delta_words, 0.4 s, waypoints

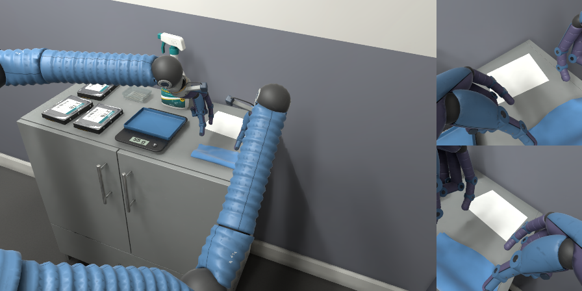R 102 635 887, -33 94 4, 25 5 97, 35, tips 15 6 144, 15 78 142, 6 35 80, -9 32 71. L -5 625 939, 29 94 -18, -36 -7 -93, 37, tips 16 -4 144, 15 -78 142, 6 -34 80, -9 -31 70. Camera 1502, 3 60 80, 100 -5 0

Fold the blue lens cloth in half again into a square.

R right 8 up 22 near 13 tipaway 5 ccw 25 tipright 4 open 1t499499500i500500500m500500500r500500500 L left 45 up 52 near 14 tipaway 2 tipleft 2 close 1t499500500i500500500m500500501r500500500
